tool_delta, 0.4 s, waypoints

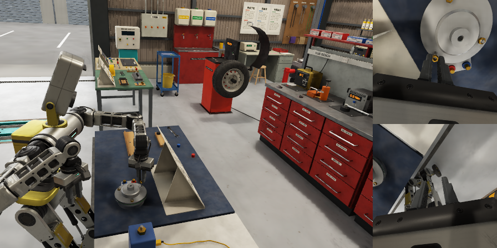R -358 654 758, 0 100 0, -39 0 -92, 29. L -168 787 1062, 0 100 0, -97 0 25, 12. Base. Camera 886, 3 41 91, 100 -6 0

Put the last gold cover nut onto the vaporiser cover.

R500500500 L497502509500500500495 B500500500
